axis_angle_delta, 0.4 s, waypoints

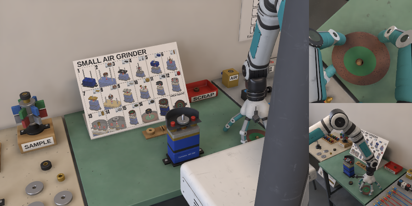R 483 -240 25, -21 1 -98, 98 -2 -21, 158, tips 0 -51 144, 53 -16 147, 69 95 130, -69 95 129, -53 -15 147. Base. Camera -272 417 775, 80 -29 -53, -37 -93 -5

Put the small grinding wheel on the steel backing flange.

position: 0.0 0.0 0.7; rotation: 0.19 -0.95 -0.26 0.1; thumb: 0.0 -0.2 0.1; index: -1.5 0.2 -0.2; middle: 0.0 0.0 0.0; ring: 0.0 -0.1 0.1; little: 1.6 0.3 -0.2
